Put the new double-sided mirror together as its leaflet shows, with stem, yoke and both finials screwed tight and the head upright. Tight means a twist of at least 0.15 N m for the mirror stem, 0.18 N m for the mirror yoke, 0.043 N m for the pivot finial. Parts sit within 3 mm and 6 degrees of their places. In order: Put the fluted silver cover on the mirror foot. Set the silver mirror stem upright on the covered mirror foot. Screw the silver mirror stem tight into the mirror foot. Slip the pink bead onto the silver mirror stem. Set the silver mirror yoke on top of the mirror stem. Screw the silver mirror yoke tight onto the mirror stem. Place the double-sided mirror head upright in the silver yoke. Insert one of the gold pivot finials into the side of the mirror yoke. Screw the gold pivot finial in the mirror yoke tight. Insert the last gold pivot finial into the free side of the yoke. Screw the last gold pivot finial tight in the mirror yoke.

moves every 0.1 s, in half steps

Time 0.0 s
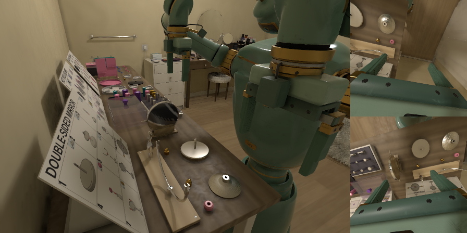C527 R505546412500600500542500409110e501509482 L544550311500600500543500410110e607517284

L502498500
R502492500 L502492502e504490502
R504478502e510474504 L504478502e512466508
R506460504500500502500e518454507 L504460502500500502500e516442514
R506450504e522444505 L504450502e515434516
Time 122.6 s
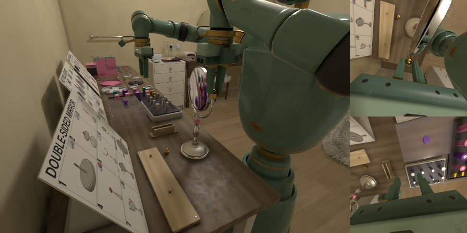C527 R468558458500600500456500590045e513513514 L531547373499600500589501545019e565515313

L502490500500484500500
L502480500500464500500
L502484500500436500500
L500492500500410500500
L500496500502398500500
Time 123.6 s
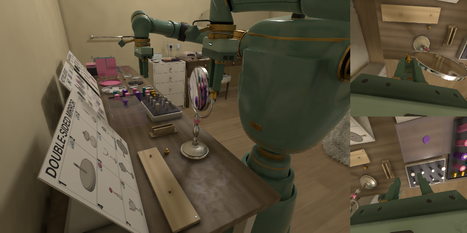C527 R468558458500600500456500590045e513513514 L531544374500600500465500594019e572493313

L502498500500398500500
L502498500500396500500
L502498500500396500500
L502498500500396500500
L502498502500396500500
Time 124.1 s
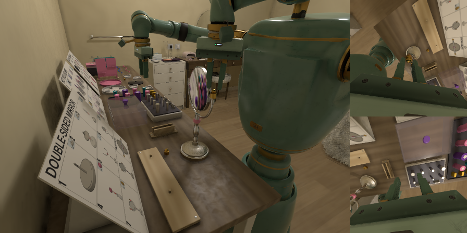C527 R468558458500600500456500590045e513513514 L531544374499600500402500522019e577481318

L502498500500396500500e519452529
L500498500502398500500
L500498500502396500500
L502500500500398500500e508484514
L502500500500396500500e500500502
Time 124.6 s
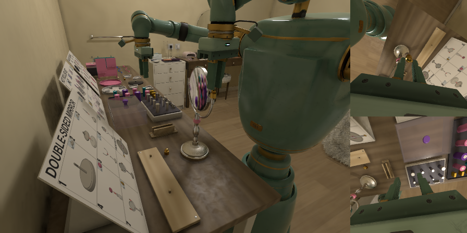C527 R468558458500600500456500590045e513513514 L531544373499600500423500437019e581470324

L500498500502398500500e500502498
L500498500502398500500e500500500
L502500500500396498500e498500500
L502500500500398498500e498500500
L502498500500396500500e502500498
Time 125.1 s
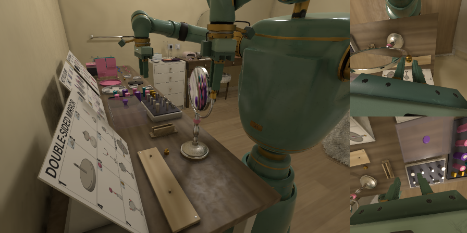C527 R468558458500600500456500590045e513512514 L531544373500600500520500402019e581470324

L502498500500396500500e502502498
L500498500500396500500e500500500
L500500500500398500500e500500500
L502500500500396500500e506490508
L502502500500400500500
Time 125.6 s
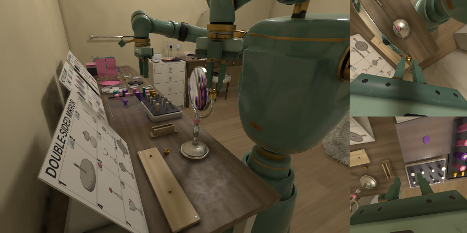C527 R468558458500600500456500590045e513513514 L531544373500600500593500464019e582470325

L502508500500426502500
L502514502500452502500
L500514500500476500500
L500508500
L500504500
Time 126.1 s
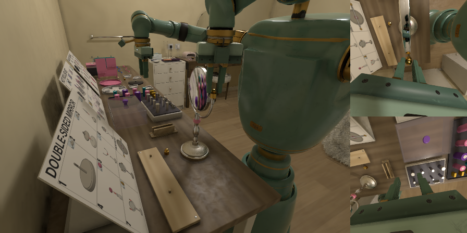C527 R468558458500600500456500590045e513513514 L531547373500600500600500504019e583466329

L502500500
hold
hold
L500500500500500500481
hold
hold
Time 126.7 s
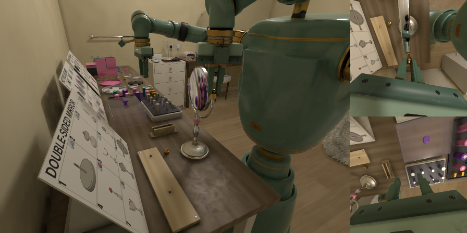C527 R468558458500600500456500590045e513513514 L531547373500600500600500504013e583466329

hold
L500500500500506500500
L502500500500542500500
L502500500500582500500
L502500500502600500500
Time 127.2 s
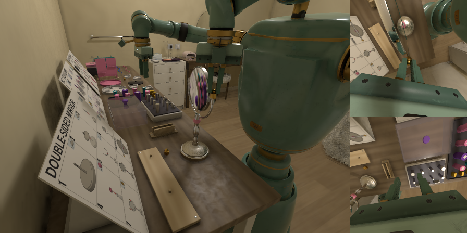C527 R468558458500600500456500590045e513513514 L531547373500600500596500472012e581470326

L502500500502602500500
L502500500500602500500
L502500500500602500500
L502500500500602500500
L502502500500602500500
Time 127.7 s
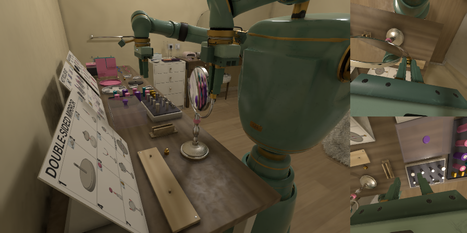C527 R468558458500600500456500590045e513513514 L531547373500600500530500405012e576482317

L502502500500600500500
L502500500500602500500
L502502498500602500500
L500502498500602500500
L500500498500600500500
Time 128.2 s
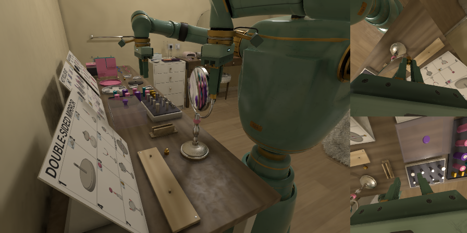C527 R468558458500600500456500590045e513513514 L531547373500600500438500422012e572495313

L500500500500600500500
L500500500500602500500e484550495
L500500500498602500500
L500500500498602500500
L500500500500600502500e486548504
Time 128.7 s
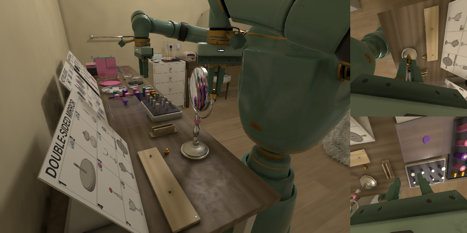C527 R468558458500600500456500590045e513513514 L531547373500600500400500508012e568507312

L500500500500600502500
L500500500500602500500e492532504
L500500502500600500500e496512502
L502500502500602500500e498502502
L502500502500602500500e500500500
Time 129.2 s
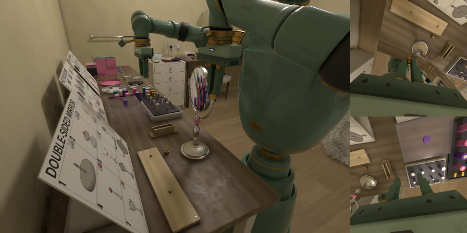C527 R468558458500600500456500590045e513513514 L531547373500600500442500582012e566513313

L502500502500600500500e500502500
L500502502500602500500e498504502
L500502502500602500500e498504502
L502502502500602502500e500502500
L502502502500602502500e500502500
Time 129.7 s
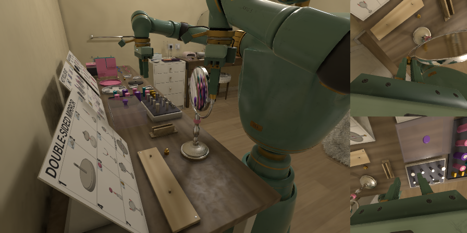C527 R468558458500600500456500590045e513512514 L531547373499600500544500590012e566514313

L502502502500602500500e500502500
L502500502500596500515e498504502
L502500502500560500507
L502498502500518500500
L502490500500486500500
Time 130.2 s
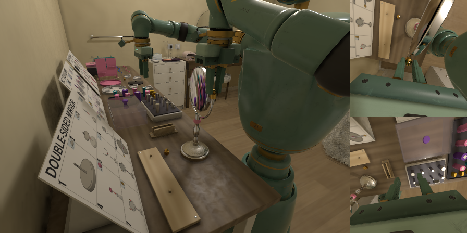C527 R468558458500600500456500590045e513513514 L531547373499600500590501545019e565515313

L502482498500464500500
L502484498500436500500
L500490498500412500500
L500494500502402500500
L502496500502402500500
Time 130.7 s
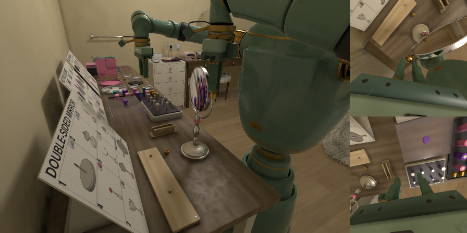C527 R468558458500600500456500590045e513513514 L531544373499600500544500590019e568504313

L502498500500402500500
L502498500500402500500
L500498500500402500500
L500498500500402500500
L502498502502402500500
